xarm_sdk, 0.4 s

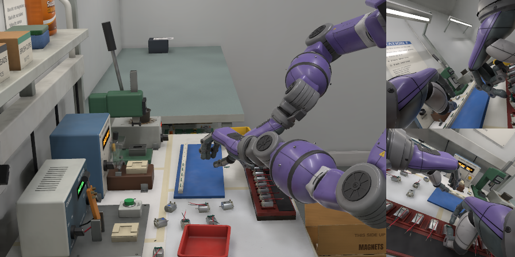R 420 -177 36, 5 12 -99, 99 -10 4, 4, tips 18 32 107, 20 58 108, 7 44 67, -10 41 60. L 524 -134 83, 48 -48 -73, -47 57 -68, 10, tips 15 -34 124, 21 -59 126, 4 -59 125, -12 -60 122. Base. Camera 492 1248 570, 6 -96 -28, -100 -5 -3
right.set_servo_cartesian([420.2, -176.7, 35.7, 178.0, -7.3, 84.6])
right.set_gripper_position(32)
right.move_thumb(18.1, 32.3, 106.9)
right.move_index(19.5, 57.5, 108.0)
right.move_middle(6.8, 44.2, 67.2)
right.move_ring(-9.9, 41.4, 59.6)
left.set_servo_cartesian([523.8, -134.2, 83.4, -137.3, 2.8, -138.0])
left.set_gripper_position(89)
left.move_thumb(14.7, -34.2, 124.3)
left.move_index(21.1, -59.2, 125.6)
left.move_middle(4.1, -59.2, 125.4)
left.move_ring(-12.5, -60.1, 121.8)
base.move(0.0, 0.0, 0.0)

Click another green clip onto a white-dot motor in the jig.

right.set_servo_cartesian([431.3, -175.3, 38.8, 178.0, -7.3, 87.3])
right.set_gripper_position(7)
right.move_thumb(17.1, 35.0, 107.0)
right.move_index(18.5, 58.5, 108.0)
right.move_middle(6.3, 43.1, 72.5)
right.move_ring(-9.9, 40.2, 64.5)
left.set_servo_cartesian([524.0, -134.1, 83.8, -137.3, 2.8, -137.9])
left.set_gripper_position(91)
left.move_thumb(14.7, -34.0, 124.4)
left.move_index(21.0, -59.4, 125.8)
left.move_middle(4.1, -59.4, 125.5)
base.move(-0.1, 0.0, 0.0)
